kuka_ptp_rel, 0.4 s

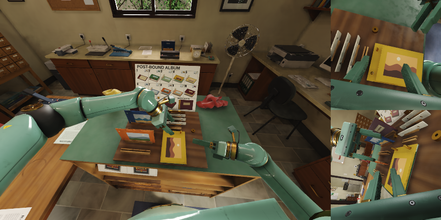R joints -21 35 2 126 -104 50 -21, 353 -179 112, 54 79 -30, 36 -53 -76, 20. L joints 81 15 -93 85 -98 63 -56, 443 -80 122, -12 -55 -83, -98 20 1, 70. Torso joints 406. Base. Head -7 46. Camera 124 -10 570, 69 -8 -72, -12 -99 0

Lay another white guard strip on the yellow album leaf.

R: PTP_REL {A1 14.98, A2 7.45, A3 -8.20, A4 -7.07, A5 0.02, A6 6.97, A7 -9.79}
